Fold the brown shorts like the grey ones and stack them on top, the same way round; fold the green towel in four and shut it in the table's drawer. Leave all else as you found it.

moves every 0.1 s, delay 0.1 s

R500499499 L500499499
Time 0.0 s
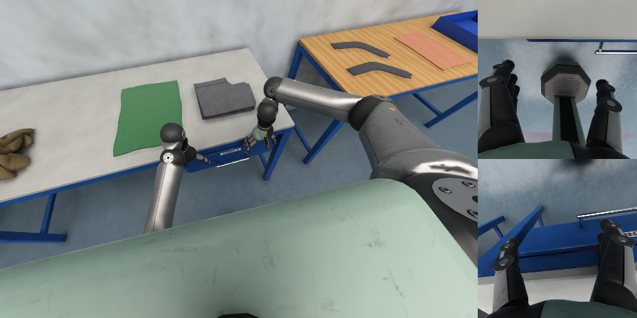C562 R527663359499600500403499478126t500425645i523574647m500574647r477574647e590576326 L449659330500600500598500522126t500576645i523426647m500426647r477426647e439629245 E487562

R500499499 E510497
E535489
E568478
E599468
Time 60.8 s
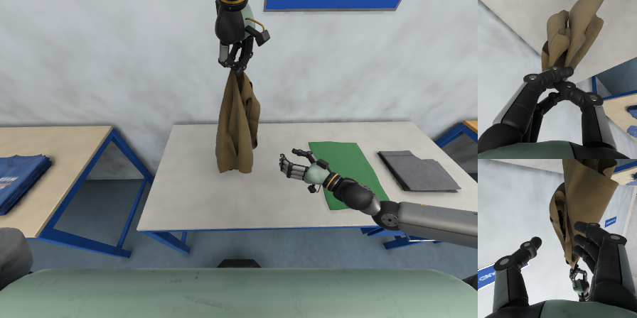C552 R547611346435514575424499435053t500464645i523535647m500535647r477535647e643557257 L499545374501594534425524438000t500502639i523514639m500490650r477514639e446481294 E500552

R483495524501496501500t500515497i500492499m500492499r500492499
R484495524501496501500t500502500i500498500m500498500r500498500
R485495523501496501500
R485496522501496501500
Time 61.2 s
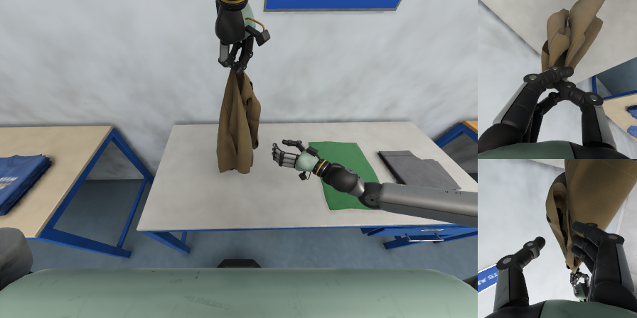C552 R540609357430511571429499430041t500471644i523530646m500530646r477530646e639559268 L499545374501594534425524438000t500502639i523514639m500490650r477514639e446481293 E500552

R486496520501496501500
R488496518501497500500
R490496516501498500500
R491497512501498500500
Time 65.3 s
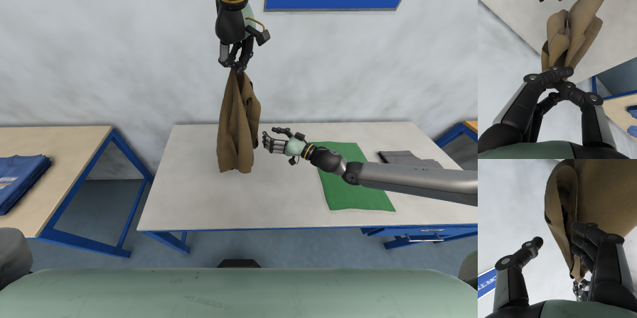C552 R533608369426509566434500425046t500467645i523531647m500531647r477531647e634560278 L499545374501594534425524438000t500502639i523514639m500490650r477514639e446481293 E500552

R492500504
R491499505
R491500506500500501500
R490500506
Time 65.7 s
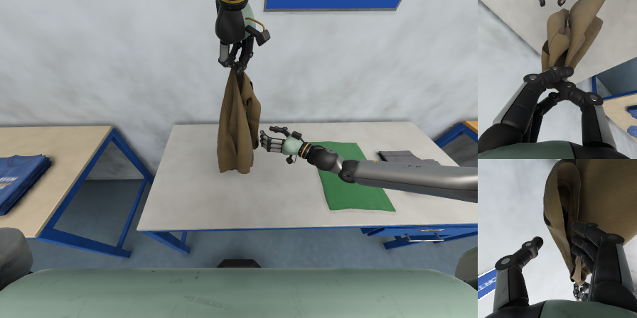C552 R530608372425509566434500425046t500467645i523531647m500531647r477531647e632560282 L499545374501594534425524438000t500502639i523514639m500490650r477514639e446481293 E500552

R489500507
R489500508
R488500507
R488499507
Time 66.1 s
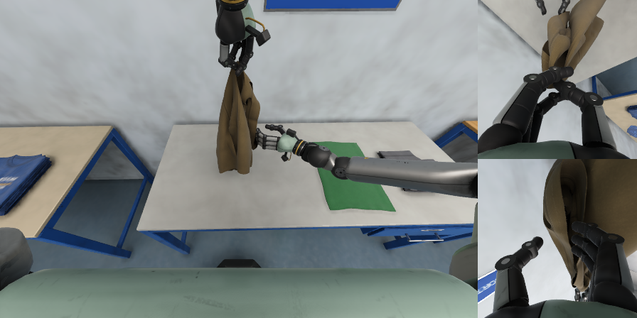C552 R526609376425508566434499425046t500467645i523531647m500531647r477531647e628562286 L499545374501594534425524438000t500502639i523514639m500490650r477514639e446481293 E500552

R489499507
R490500507
R491500506
R491499505
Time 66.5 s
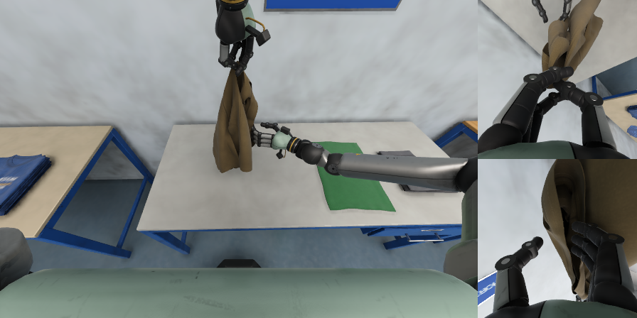C552 R522609379425509566434499425046t500467645i523531647m500531647r477531647e625563290 L499545374501594534425524438000t500502639i523514639m500490650r477514639e446481293 E500552

R492499504
R494499503
R496499501
hold
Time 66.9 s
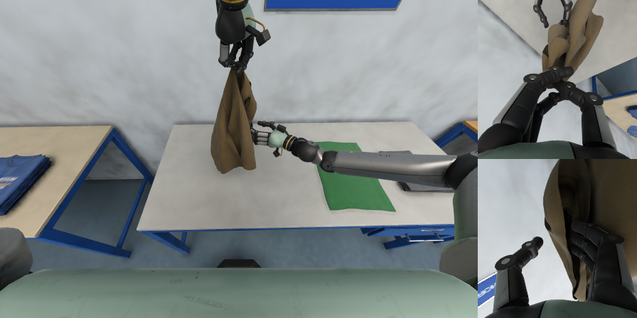C552 R519609381425509566434499425046t500467645i523531647m500531647r477531647e623564292 L499545374501594534425524438000t500502639i523514639m500490650r477514639e446481293 E500552

R499499499
hold
hold
hold
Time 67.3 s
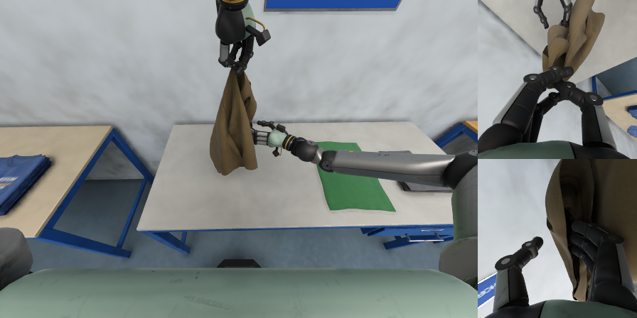C552 R519609382425509566434499425046t500467645i523531647m500531647r477531647e623564292 L499545374501594534425524438000t500502639i523514639m500490650r477514639e446481293 E500552

hold
hold
hold
hold
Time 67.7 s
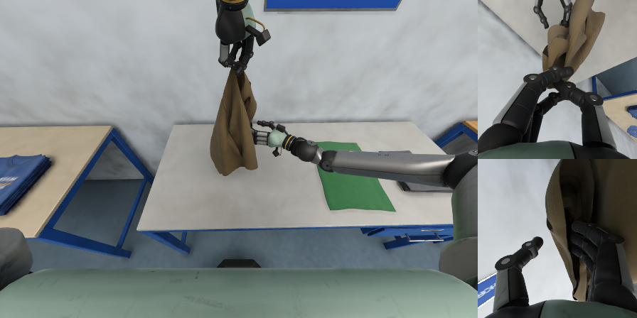C552 R519609382425509566434499425046t500467645i523531647m500531647r477531647e623564292 L499545374501594534425524438000t500502639i523514639m500490650r477514639e446481293 E500552

hold
hold
hold
hold
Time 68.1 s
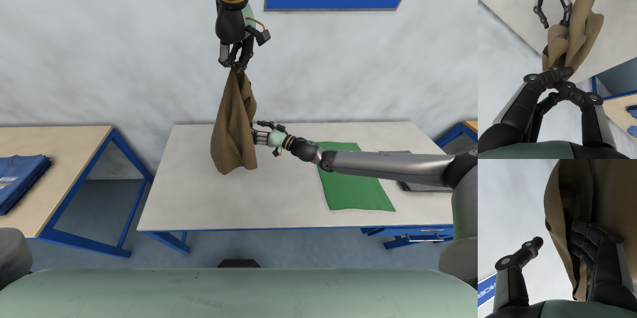C552 R519609382425509566434499425046t500467645i523531647m500531647r477531647e623564292 L499545374501594534425524438000t500502639i523514639m500490650r477514639e446481293 E500552

hold
hold
hold
hold
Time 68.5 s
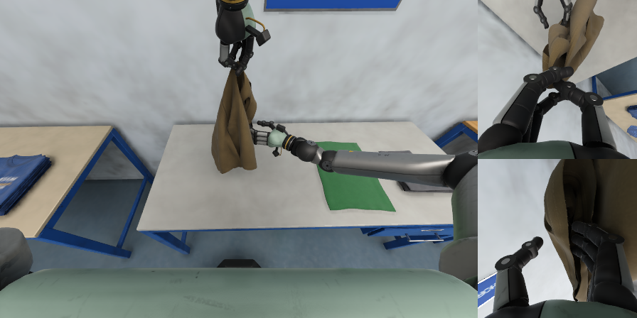C552 R519609382425509566434499425046t500467645i523531647m500531647r477531647e623564292 L499545374501594534425524438000t500502639i523514639m500490650r477514639e446481293 E500552

hold
hold
hold
hold
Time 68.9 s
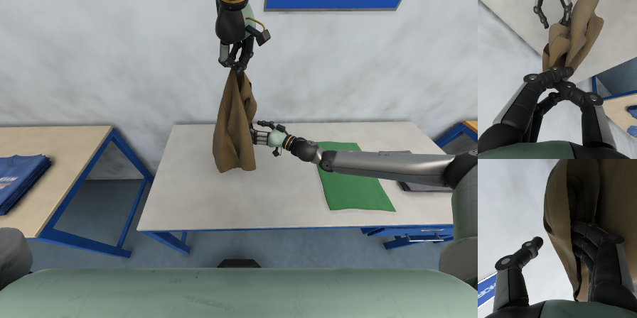C552 R519609382425509566434499425046t500467645i523531647m500531647r477531647e623564292 L499545374501594534425524438000t500502639i523514639m500490650r477514639e446481293 E500552

hold
hold
hold
hold
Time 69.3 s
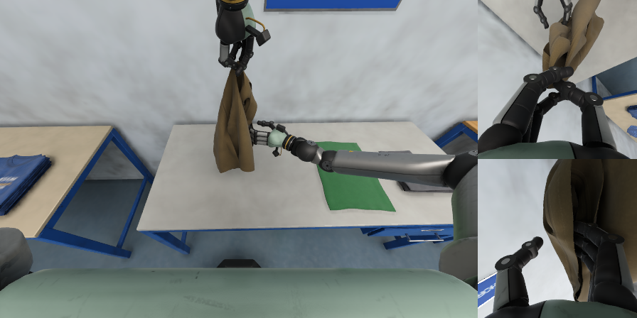C552 R519609382425509566434499425046t500467645i523531647m500531647r477531647e623564292 L499545374501594534425524438000t500502639i523514639m500490650r477514639e446481293 E500552

hold
hold
hold
hold
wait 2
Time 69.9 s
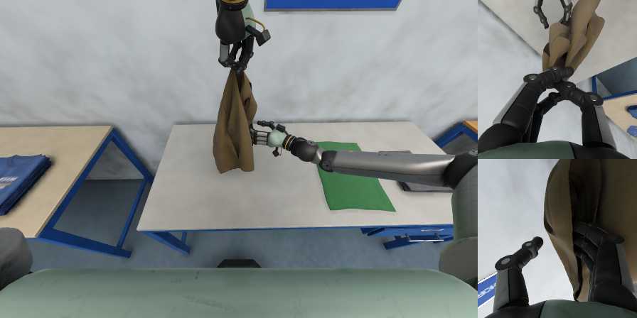C552 R519609382425509566434499425046t500467645i523531647m500531647r477531647e623564292 L499545374501594534425524438000t500502639i523514639m500490650r477514639e446481293 E500552

hold
hold
hold
hold
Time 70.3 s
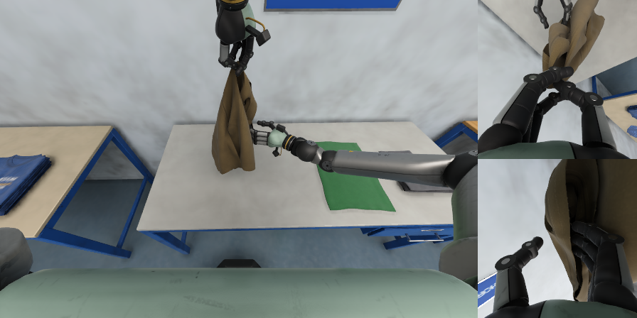C552 R519609382425509566434499425046t500467645i523531647m500531647r477531647e623564292 L499545374501594534425524438000t500502639i523514639m500490650r477514639e446481293 E500552

hold
hold
hold
hold
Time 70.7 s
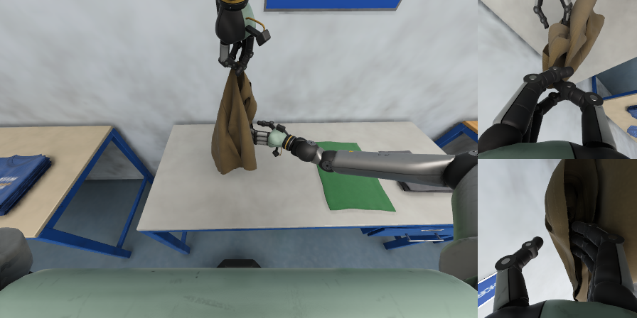C552 R519609382425509566434499425046t500467645i523531647m500531647r477531647e623564292 L499545374501594534425524438000t500502639i523514639m500490650r477514639e446481293 E500552

hold
hold
hold
hold
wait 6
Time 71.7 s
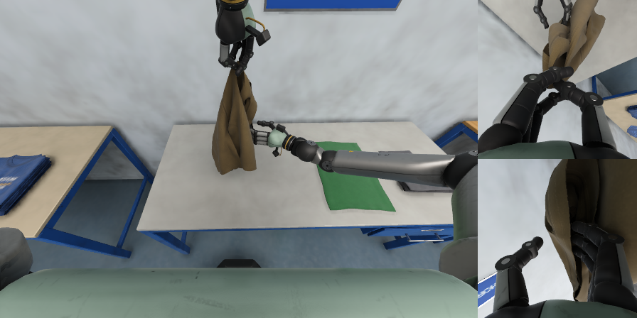C552 R519609382425509566434499425046t500467645i523531647m500531647r477531647e623564292 L499545374501594534425524438000t500502639i523514639m500490650r477514639e446481293 E500552

hold
hold
hold
hold
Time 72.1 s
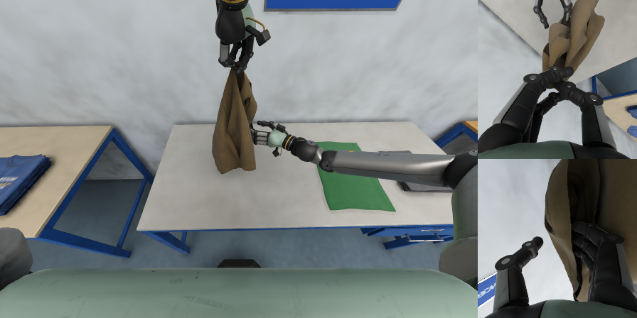C552 R519609382425509566434499425046t500467645i523531647m500531647r477531647e623564292 L499545374501594534425524438000t500502639i523514639m500490650r477514639e446481293 E500552

hold
hold
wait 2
R497500501t500501500i500498500m500498500r500498500
R495500503t500505500i500495500m500495500r500495500
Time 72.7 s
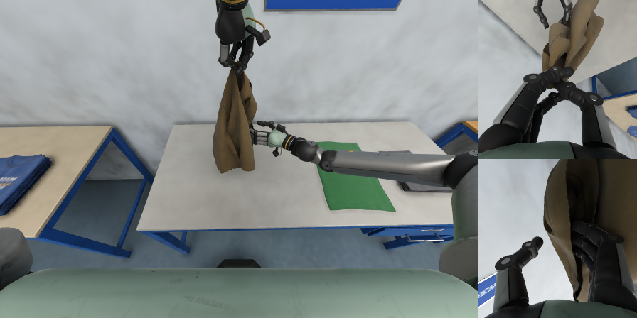C552 R519609382425509566434499425046t500467645i523531647m500531647r477531647e623564292 L499545374501594534425524438000t500502639i523514639m500490650r477514639e446481293 E500552

R494500504
R494501504i500495500m500495500r500495500
Rt500505500i500495500m500495500r500495500e494500506
Rt500505500i500495500m500495500r500495500
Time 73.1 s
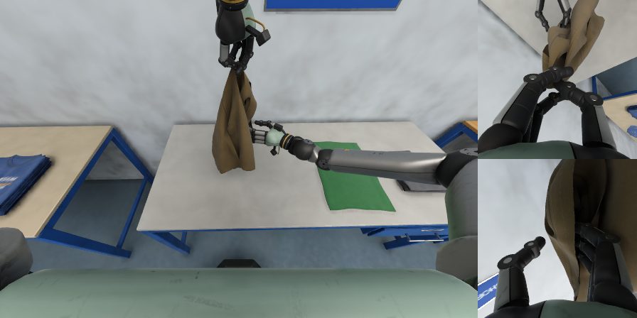C552 R517610384425509566434499425037t500471645i523526647m500526647r477526647e621564294 L499545374501594534425524438000t500502639i523514639m500490650r477514639e446481293 E500552

Ri500495500m500495500r500495500
Rt500504500i500495500m500495500r500495500
Rt500504500i500495500m500495500r500495500
Rt500504500i500495500m500495500r500495500
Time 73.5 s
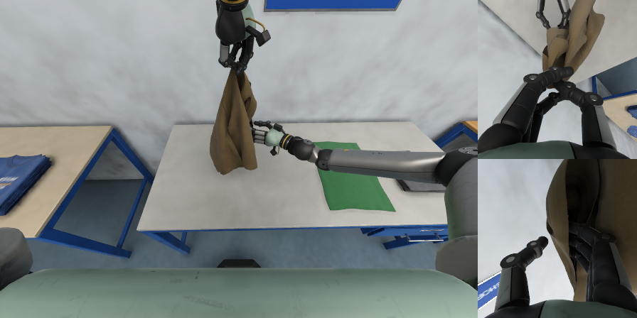C552 R517610384425509566434499425025t500477645i523519647m500519647r477519646e621564294 L499545374501594534425524438000t500502639i523514639m500490650r477514639e446481293 E500552

Rt500504500i500495500m500495500r500495500
Rt500504500i500495500m500495500r500495500
Rt500504500i500495500m500495500r500495500
Rt500504500i500495500m500495500r500495500
